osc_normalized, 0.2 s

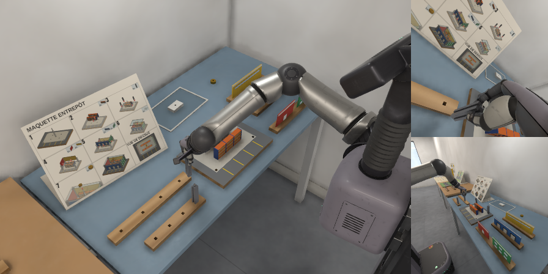R 573 -19 863, 0 0 -100, 85 -53 0, 4, tips 12 27 104, 13 51 106, 5 38 53, -9 36 47. Base. Camera 38 682 1809, 40 -60 -69, -84 -55 -1

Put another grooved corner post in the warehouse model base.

[-0.001, -0.006, 0.014, 0.000, 0.000, 0.000, 1.00, 0.000, 0.000, 0.000, 0.000, 0.000, 0.000, 0.000, 0.000, 0.000, 0.000, 0.000, 0.000, 0.000, 0.000, 0.000]
